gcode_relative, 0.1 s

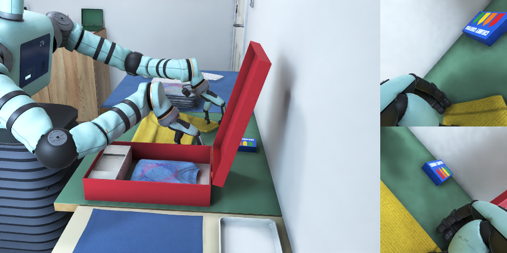R 601 -116 16, 2 0 -100, 100 0 2, 28, tips 12 19 105, 18 60 106, 3 60 105. L 674 118 18, 0 0 -100, -100 0 0, 28, tips 12 -19 105, 18 -59 105, 3 -59 105. Base. Camera 663 -1020 512, -6 91 -41, 100 7 2

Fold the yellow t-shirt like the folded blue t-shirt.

T1 G91 G1 X-0.1 Y-0.1 Z-2.2
T2 G91 G1 X-0.8 Y0.4 Z-2.2
